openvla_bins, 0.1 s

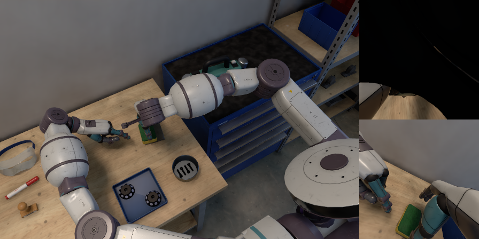R -148 17 1137, 2 57 82, -30 -78 55, 117, tips 21 -11 152, 30 126 155, 5 127 154. L -300 92 1143, 23 51 83, -92 39 2, 0, tips 44 -96 117, 40 -136 149, 7 -50 80. Camera 1032, -3 -57 -82

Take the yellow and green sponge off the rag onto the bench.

128 133 134 128 128 128 252 128 128 128 128 128 128 128 128 128 128 128 128 128 128 128 0 128 128 128 128 128 128 128 128 128
